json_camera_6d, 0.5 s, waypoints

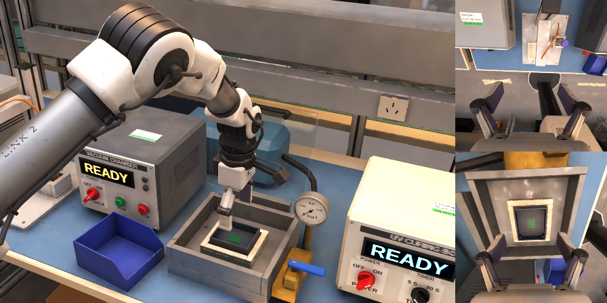R 17 127 989, -1 86 51, -42 46 -79, 91. L -602 -245 1054, -1 86 51, 91 22 -35, 96. Camera 1586, 1 -86 -51
{"right": {"position": [0.017, 0.127, 0.989], "rotation": [0.908, 0.224, -0.353, -0.418, 0.456, -0.785], "gripper": 0.091}, "left": {"position": [-0.602, -0.245, 1.054], "rotation": [0.417, -0.456, 0.787, 0.909, 0.221, -0.353], "gripper": 0.096}}

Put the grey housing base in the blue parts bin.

{"right": {"position": [0.017, 0.174, 1.014], "rotation": [0.909, 0.223, -0.353, -0.418, 0.457, -0.785], "gripper": 0.091}, "left": {"position": [-0.602, -0.245, 1.053], "rotation": [0.417, -0.455, 0.787, 0.909, 0.221, -0.353], "gripper": 0.096}}
